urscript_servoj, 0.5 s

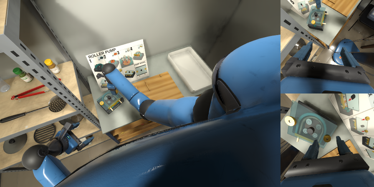R joints -14 23 73 0 -95 139, 567 -92 124, 2 1 -100, 82 -57 1, 58. L joints 14 -23 141 34 -102 107, 336 155 255, 32 -48 -82, -92 -36 -15, 94. Torso joints 845. Camera 88 -31 912, 41 -22 -88, -48 -88 0
servoj([-0.2479, 0.4034, 1.2772, 0.0036, -1.6561, 2.4274]) # right
rq_move(96) # right
servoj([0.2432, -0.4018, 2.4654, 0.5853, -1.7882, 1.8603]) # left
rq_move(0) # left
set_torso([0.845])

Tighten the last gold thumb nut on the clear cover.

servoj([-0.2479, 0.1220, 1.7333, 0.0018, -1.5148, 2.3968]) # right
servoj([0.2433, -0.4004, 2.4642, 0.5853, -1.7886, 1.8605]) # left
